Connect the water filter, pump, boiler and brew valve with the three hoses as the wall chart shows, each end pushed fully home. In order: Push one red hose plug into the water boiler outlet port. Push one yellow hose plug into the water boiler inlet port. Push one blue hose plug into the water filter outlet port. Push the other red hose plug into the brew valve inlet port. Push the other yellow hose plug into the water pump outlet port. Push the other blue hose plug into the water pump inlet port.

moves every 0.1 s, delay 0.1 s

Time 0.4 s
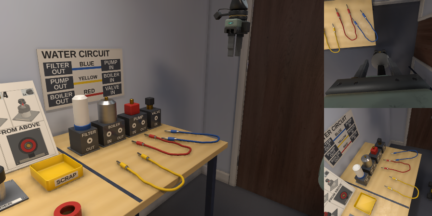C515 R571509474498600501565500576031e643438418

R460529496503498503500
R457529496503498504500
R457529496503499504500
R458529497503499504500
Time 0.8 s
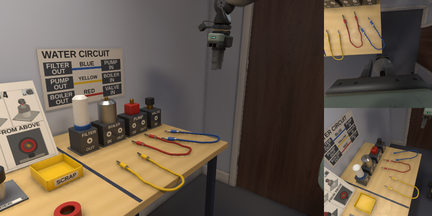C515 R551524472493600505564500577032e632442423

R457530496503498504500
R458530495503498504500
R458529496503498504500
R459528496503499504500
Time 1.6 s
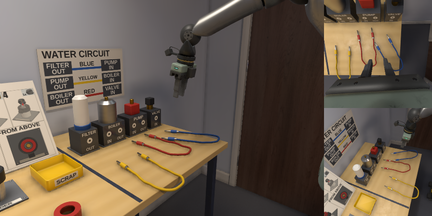C515 R513550467482598513559501580032e605458430

R459530496503499505500
R459529495503498505500
R458529495503498504500
R458529496503498504500
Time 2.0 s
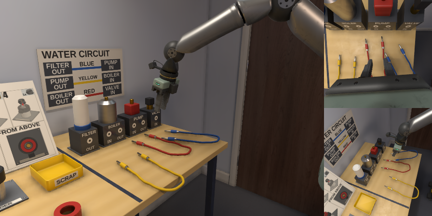C515 R495563464476596516557501582032e591471430

R462526496503498504500
R468522497503499503500
R476516498502499502500
R485510499501499502500
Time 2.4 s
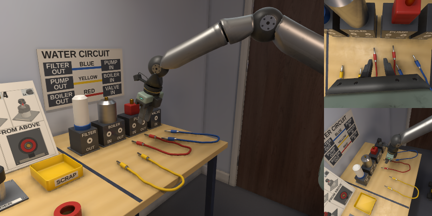C515 R483572463473594518556500583032e581484429

R492505500501500502500
R495503500
R497502500
hold
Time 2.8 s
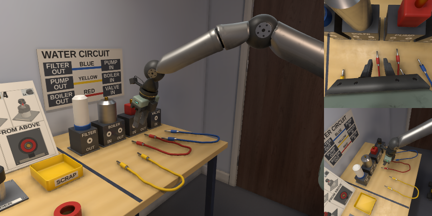C515 R480574462471594519556500583032e579487429

hold
R500501500
R501510498502499503500
R503520495504498505500
R504528495503498504500
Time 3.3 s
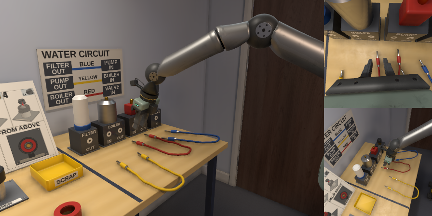C515 R481580461466592522554500584032e579486427

R502532497
R501529499
R500522499
R500515500
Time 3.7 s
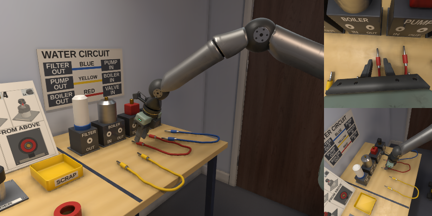C515 R482590460466591522554500584032e577491427

R499510501
R500505501
R500503500
R500501500
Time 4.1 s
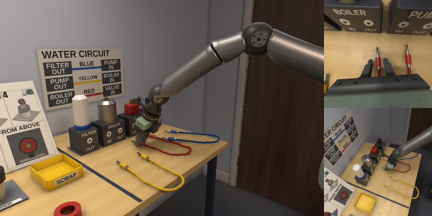C515 R481593461466591522554500584032e576493427

R500501500500500500469
hold
hold
hold
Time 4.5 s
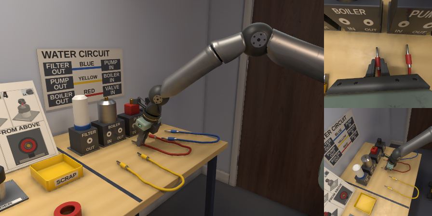C515 R481594461466591522554500584014e576493427

R500492500498501501500
R500479501496502503500
R498474499493504505500
R494478495490505507500
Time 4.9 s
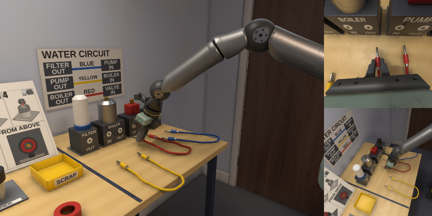C515 R481585460461591516557510581014e579488429

R491487494488506509500
R490494493487507510500
R489500496489506508500
R486501502493504506500
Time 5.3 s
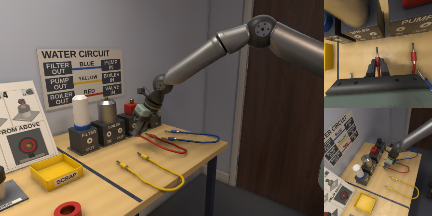C515 R476583458451587505562530572014e582487436

R486501506496502504500
R488500507
R493500506
R496500504
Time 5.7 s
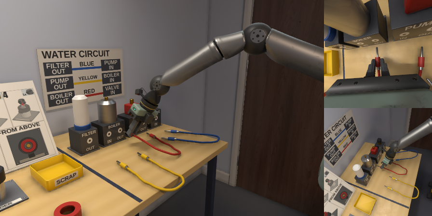C515 R472583461449586503562534571014e580492439

R498500502
hold
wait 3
R499500500
R497499501
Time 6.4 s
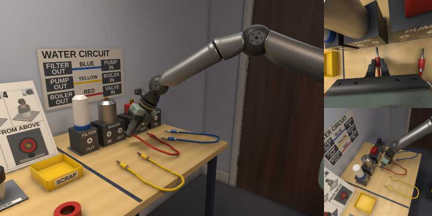C515 R471583461449586504562534571014e580493439

R496499502
R496499502
R495500502
R495500503
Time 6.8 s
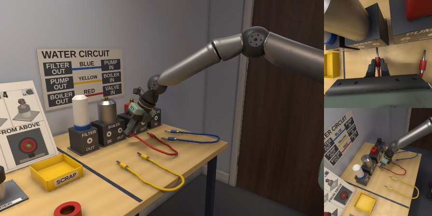C515 R469583462449586503562534571014e579495439

R495500504
R496500504
R496500504
R496499504
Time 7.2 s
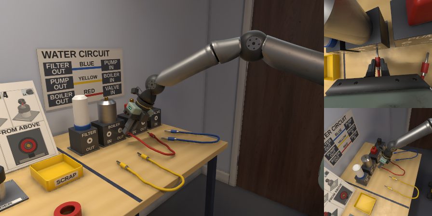C515 R467583464449586503562534571014e578498440

R495498504
R495498504
R495499503
R495499504
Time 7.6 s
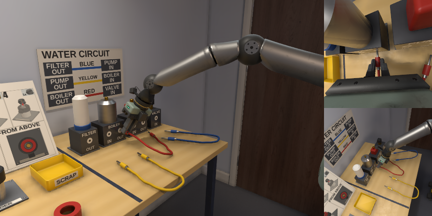C515 R466583465450586503562534571014e577501440

R495499504
R495499504
R494499504
R493499505
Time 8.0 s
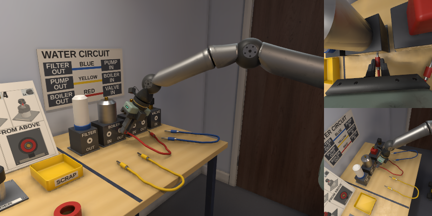C515 R465583466450587503562533571014e576504440

R492499505
R492499506
R492499506
R492499506
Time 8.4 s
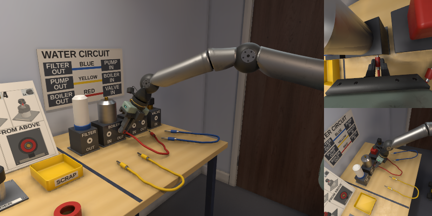C515 R463583468450587503562533571014e575508440

R492499506
R490499507
R499501500500500500500
R499500500501501502500
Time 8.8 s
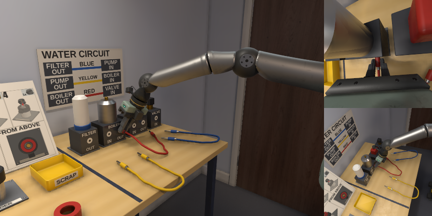C515 R462583468452587502563533571014e574510440

hold
hold
hold
hold
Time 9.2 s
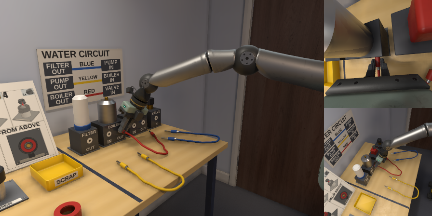C515 R462583468450587503563533570014e575509440

R499498500501500502500
hold
hold
R499498500500500500519
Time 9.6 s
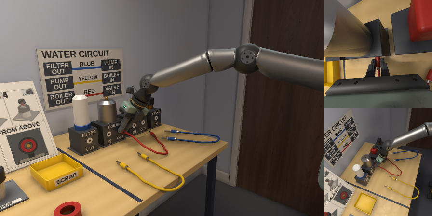C515 R462583468450586504562534571014e575507440

hold
hold
hold
R502499499
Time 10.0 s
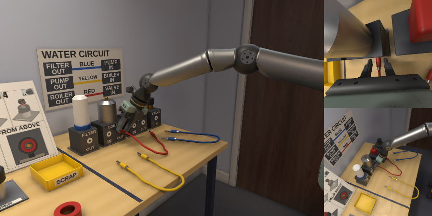C515 R462582468449586504562534571033e575508440

R507489498
R512479495
R515480481502501498500
R515487465504502494500
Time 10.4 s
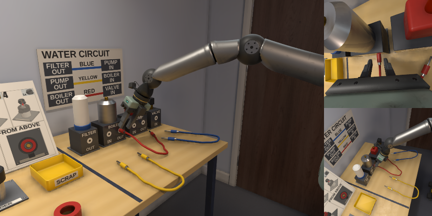C515 R468575462451587506564531571033e578496438

R511493454505502493500
R509497451505502493500
R507500451505502492500
R505501450505503492500
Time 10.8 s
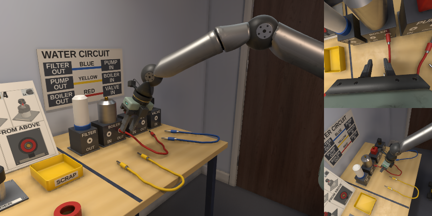C515 R471574443460591513568520571033e577487420

R503504451506503492500
R502505452506503491500
R501506460505502492500
R501505469504502494500
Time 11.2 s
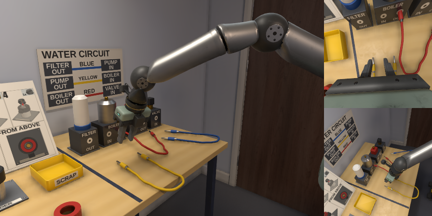C515 R473576421473593523573504569033e574490404

R501503479
R500502485501501498500
R501501492
R500501495501500499500
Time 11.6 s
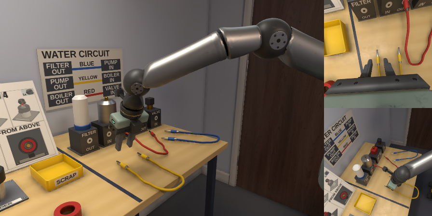C515 R473577416476594525574501567033e573493399

hold
hold
R500500500
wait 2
R500502501503499503500
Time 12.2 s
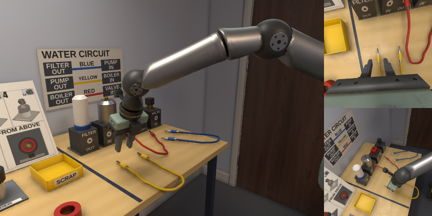C515 R473577415476594526574500567033e573494398

R500506502507499506500
R500512501509499508500
R499519501508499508500
R500526501505500505500
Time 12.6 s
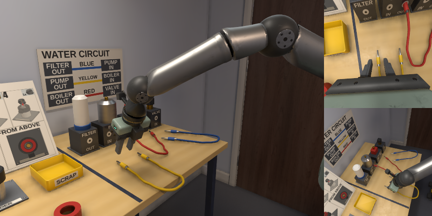C515 R473581416467588534573500569033e574492391

R500530500
R500524499
R500515499
R500507500
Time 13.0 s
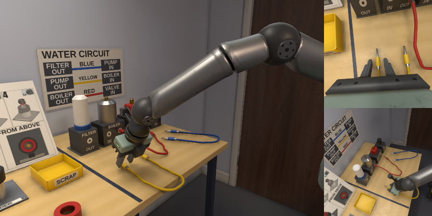C515 R473592416465586537573501568033e572498389

R500504500
hold
hold
R500500500500500500468
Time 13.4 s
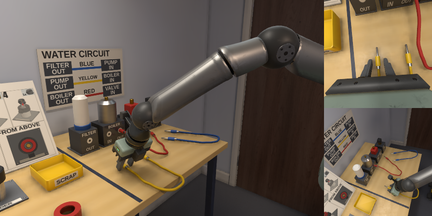C515 R473593416465586537573501568033e572498389

hold
hold
hold
R500498501
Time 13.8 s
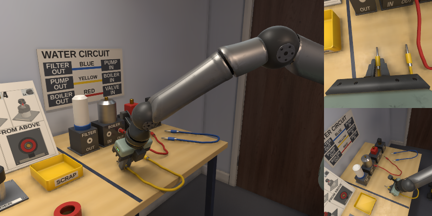C515 R473593416465586537573501568013e572498389

R500486505499499501500
R499475510498499502500
R497473519495498505500
R494478527492497508500
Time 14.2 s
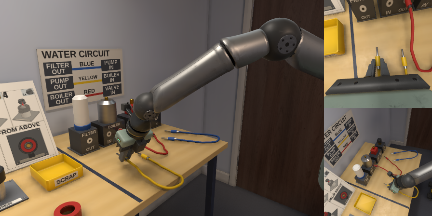C515 R472583422459586531571508570013e574491393

R494485534489496510500
R494492536488495511500
R493498538489496510500
R492501538492497508500
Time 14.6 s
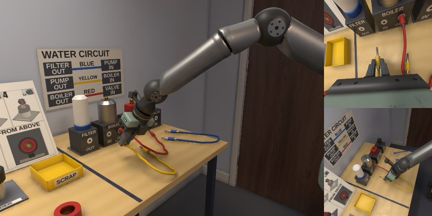C515 R469580436446583516565528571013e577485414

R489504533495498505500
R487506528
R488505519
R491502511
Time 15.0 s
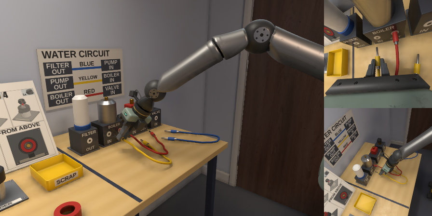C515 R463582449443581512562534571013e576492427

R494500505
R497500503
hold
hold
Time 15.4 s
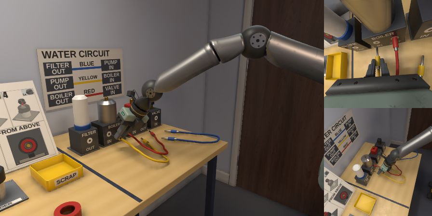C515 R462582450443581512562534571013e575495428

hold
R499500500
hold
R498501501
R497502503
R496502504
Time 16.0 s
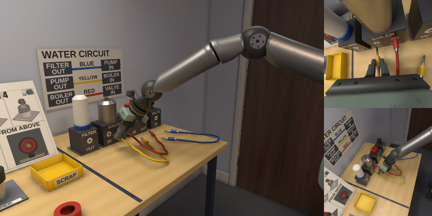C515 R461583451443581512562534571013e575496429

R496500504
R496499504
R496500504
R495500504
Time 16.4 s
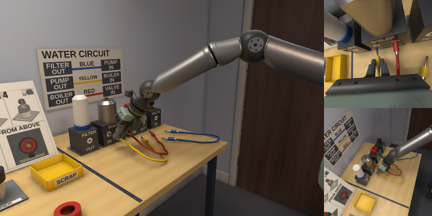C515 R459583452443581512562534571013e574499429

R495500504
R495499504
R496500504
R496500504
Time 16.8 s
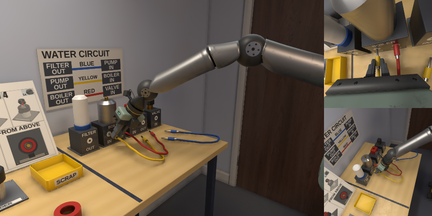C515 R457583454443581512562534571013e573502430

R496500504
R495500505
R495500505
R495500505
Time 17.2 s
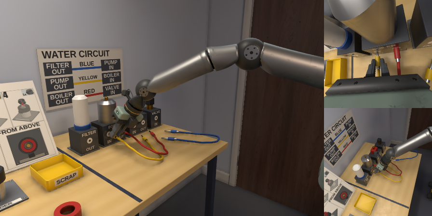C515 R456583455443581512562534571013e573505431

R494500506
R493501507
R492501507
R492500507
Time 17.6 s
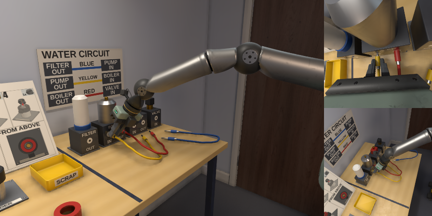C515 R454583456443582511562534571013e572508432

R492500508
R492500507
R492500508
R499501501500500500500
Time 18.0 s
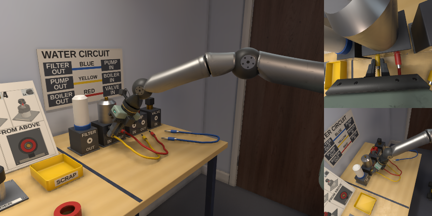C515 R454583457445583510563533570013e571512432

R499501501501500502500
hold
hold
hold
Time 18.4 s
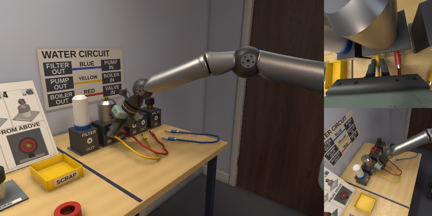C515 R454583457443582511562534571013e571510432

hold
R499500501501501501500
R500500500
hold
hold
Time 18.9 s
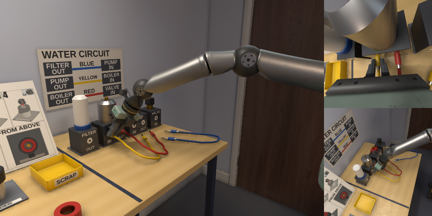C515 R454583457443581512562534571013e572509432

R500500500500500500519
hold
hold
hold
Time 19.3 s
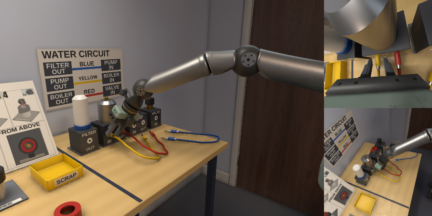C515 R454583457443581512562534571032e572509432

R501498499
R509490498
R519481497501499500500
R534479501503495497500
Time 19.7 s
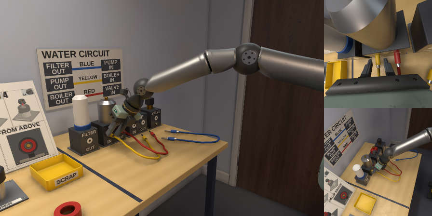C515 R456580457443581512562534571032e574500432

R546485505504491494500
R552492508504489492500
R554497510505487491500
R553501512505487491500
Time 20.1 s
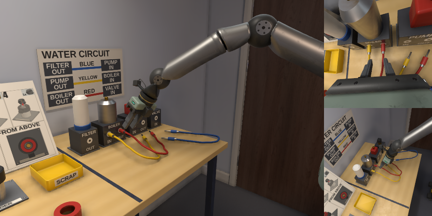C515 R479574460449586509552522582032e587480438

R552502514505487491500
R552504516506486491500
R551505517506486491500
R545505516505487491500
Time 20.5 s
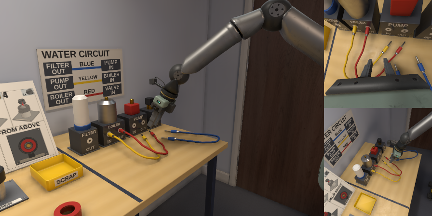C515 R500575466457590508538510592032e599470444

R537505514504489492500
R526504510503493495500
R516503506502496497500
R508501503501497498500
